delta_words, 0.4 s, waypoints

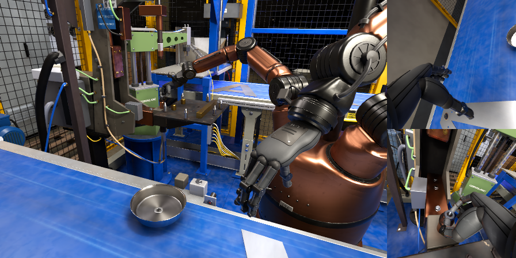R -165 336 1239, -42 87 -27, -55 0 83, 9, tips 15 24 90, 15 53 92, 5 37 56, -9 35 50. L 117 224 296, 0 100 0, 86 0 50, 81, tips 13 10 103, 18 -89 104, 3 -89 105, -11 -90 102. Camera 463, 1 38 92, 100 -2 0

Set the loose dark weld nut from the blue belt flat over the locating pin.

R right 1 down 5 near 1 close 3t500501499i501495498m500500500r500500499 L right 0
